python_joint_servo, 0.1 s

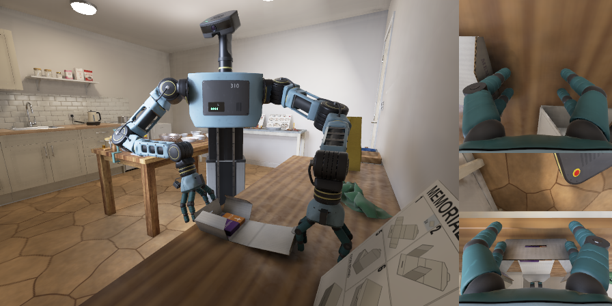R joints 12 46 -54 124 -146 67 94, 343 -91 26, 21 33 -92, -84 55 0, 102, tips 19 -59 131, 19 59 131, -19 59 131, -19 -59 131. L joints 65 33 -85 62 -105 72 88, 556 233 27, 0 0 -100, 54 84 0, 75, tips 19 46 131, 19 -46 131, -19 -46 131, -19 46 131. Torso joints 760. Base. Camera 1010 -15 377, -98 3 -21, 3 100 0
right.servo_j([0.201, 0.811, -0.935, 2.172, -2.547, 1.176, 1.636])
right.gripper.move(0.102)
right.move_thumb(0.019, -0.059, 0.131)
right.move_index(0.019, 0.059, 0.131)
right.move_middle(-0.019, 0.059, 0.131)
right.move_ring(-0.019, -0.059, 0.131)
left.servo_j([1.136, 0.568, -1.491, 1.087, -1.826, 1.265, 1.540])
left.gripper.move(0.075)
left.move_thumb(0.019, 0.046, 0.131)
left.move_index(0.019, -0.046, 0.131)
left.move_middle(-0.019, -0.046, 0.131)
left.move_ring(-0.019, 0.046, 0.131)
torso.move(0.760)
base.move(0.000, 0.000, 0.000)

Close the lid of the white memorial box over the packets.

right.servo_j([0.197, 0.793, -0.939, 2.149, -2.558, 1.140, 1.628])
left.servo_j([1.121, 0.563, -1.488, 1.098, -1.820, 1.254, 1.551])
left.gripper.move(0.076)
left.move_index(0.019, -0.046, 0.132)
